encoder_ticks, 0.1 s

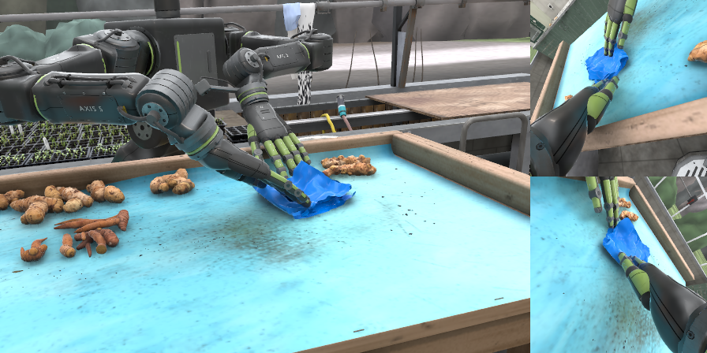R joints 64 76 -66 88 108 -62 -56, 480 -416 895, 9 -10 -99, 53 84 -4, 29, tips 56 104 74, 27 142 99, 5 154 102, -17 142 101, -40 123 85. L joints 86 -7 -93 93 55 -78 75, 387 -190 899, -7 4 -100, -87 49 8, 30, tips 55 -104 75, 27 -144 97, 5 -153 102, -18 -145 98, -40 -123 85. Torso joints 377. Camera 843 -971 1181, -48 82 -31, 87 49 -5
2782,2916,1301,3045,3275,1344,1408,29,56,104,74,27,142,99,5,154,102,-17,142,101,-40,123,85,3031,1966,994,3111,2675,1155,2900,30,55,-104,75,27,-144,97,5,-153,102,-18,-145,98,-40,-123,85,377

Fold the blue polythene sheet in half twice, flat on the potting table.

2782,2916,1301,3047,3274,1344,1409,29,56,104,74,26,142,99,5,154,102,-17,144,98,-40,123,85,3047,1968,1017,3122,2704,1132,2893,28,55,-104,75,27,-144,97,4,-149,107,-18,-144,98,-40,-122,86,377
